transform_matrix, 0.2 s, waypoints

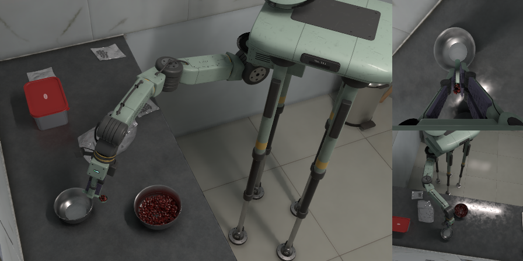R 508 700 97, 21 32 -93, 17 -94 -28, 8. Camera -44 1352 1325, 22 -62 -75, -93 -38 4
matrix: 0.963 0.174 0.205 0.508 0.103 -0.943 0.317 0.700 0.249 -0.285 -0.926 0.097; gripper: 0.008

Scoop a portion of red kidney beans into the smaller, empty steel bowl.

matrix: 0.955 0.197 0.220 0.545 0.112 -0.932 0.346 0.712 0.273 -0.305 -0.912 0.098; gripper: 0.006
